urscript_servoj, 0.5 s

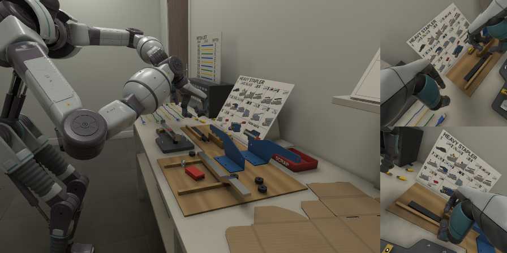R joints 61 35 -41 115 29 -87 40, 706 -114 102, -1 0 -100, 99 15 -1, 12, tips 24 35 133, 26 79 135, 9 55 92. L joints 117 48 -108 122 45 -63 78, 668 108 135, 0 1 -100, -99 17 0, 13, tips 22 -35 154, 23 -81 155, 9 -54 93. Torso joints 468. Camera 534 -1143 385, 14 95 -30, 99 -14 0
servoj([1.0616, 0.6061, -0.7160, 2.0089, 0.5106, -1.5145, 0.6946]) # right
rq_move(230) # right
set_thumb([0.024, 0.035, 0.133]) # right
set_index([0.026, 0.079, 0.135]) # right
set_middle([0.009, 0.055, 0.092]) # right
servoj([2.0374, 0.8462, -1.8906, 2.1293, 0.7794, -1.1021, 1.3663]) # left
rq_move(228) # left
set_thumb([0.022, -0.035, 0.154]) # left
set_index([0.023, -0.081, 0.155]) # left
set_middle([0.009, -0.054, 0.093]) # left
set_torso([0.468])

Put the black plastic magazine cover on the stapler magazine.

servoj([1.0705, 0.5939, -0.7185, 1.9754, 0.5046, -1.4945, 0.6814]) # right
rq_move(236) # right
set_thumb([0.024, 0.037, 0.133]) # right
set_index([0.026, 0.078, 0.135]) # right
servoj([2.0372, 0.8467, -1.8906, 2.1294, 0.7792, -1.1013, 1.3663]) # left
rq_move(227) # left
set_thumb([0.022, -0.034, 0.154]) # left
set_index([0.023, -0.082, 0.155]) # left
